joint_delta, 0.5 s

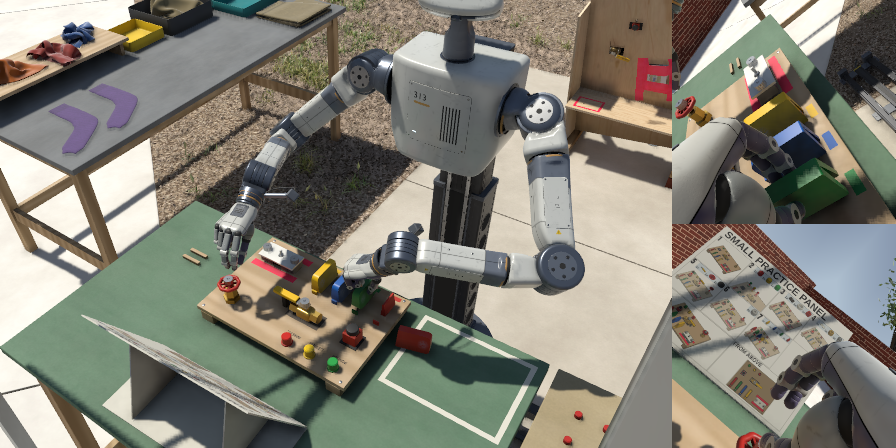R joints 8 46 -13 114 29 -40 20, 587 -276 1005, 48 12 -87, 84 21 50, 30, tips 15 25 125, 24 69 125, 6 69 125, -10 40 66, -22 39 60. L joints 49 30 -67 103 76 -64 -28, 437 -10 938, -5 -2 -100, -1 100 -2, 16, tips 15 -32 124, 23 -62 126, 6 -62 125, -10 -42 56, -22 -41 51. Torso joints 788. Base. Camera 1294 532 2013, -61 -44 -65, -57 82 -3

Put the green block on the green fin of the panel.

Rt500500500i500500500m500501500r500500500l501500500 L489498495490493511488485t501488497i499506498m500504498r500500500l500500500 B500500500
